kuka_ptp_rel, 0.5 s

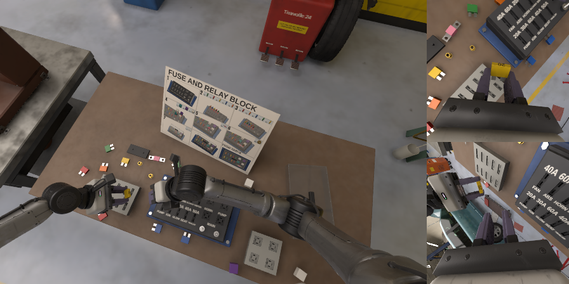R joints 19 7 -60 109 39 -70 66, 315 150 1014, 0 71 -71, 0 -71 -71, 19. L joints 48 69 -92 111 96 -36 -60, 351 276 960, 0 -58 -81, -100 -8 5, 28. Torso joints 538. Base. Head -11 69. Camera 215 -11 1661, 36 -7 -93, -20 -98 0

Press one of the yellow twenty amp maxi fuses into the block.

R: PTP_REL {A1 0.09, A2 -1.13, A3 -0.41, A4 -1.17, A5 -0.61, A6 0.27, A7 0.09}
L: PTP_REL {A1 -1.47, A2 -1.87, A3 -1.90, A4 6.26, A5 -0.99, A6 6.67, A7 -1.22}
L: GRIP(0.0)
